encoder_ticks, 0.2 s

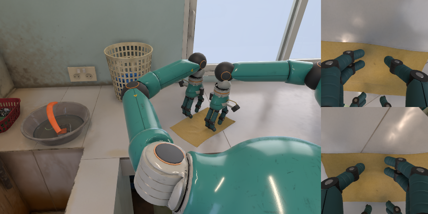R joints 119 44 -80 97 99 -86 -49, 483 -18 897, 0 0 -100, -61 79 0, 35, tips 0 -27 145, 12 26 146, -12 26 146. L joints 109 40 -65 76 -92 98 8, 576 61 899, -1 -1 -100, 63 -78 0, 36, tips 0 27 146, 12 -26 147, -12 -26 147. Torso joints 392. Camera -231 260 1467, 83 -6 -55, -7 -100 0
3405,2550,1134,3153,3176,1070,1488,35,0,-27,145,12,26,146,-12,26,146,3288,2509,1311,2914,1002,3159,2143,36,0,27,146,12,-26,147,-12,-26,147,392

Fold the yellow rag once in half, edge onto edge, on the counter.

3389,2539,1126,3154,3158,1085,1523,36,0,-27,145,12,26,146,-12,26,146,3273,2502,1303,2917,991,3143,2118,36,0,27,146,12,-26,147,-12,-26,147,392
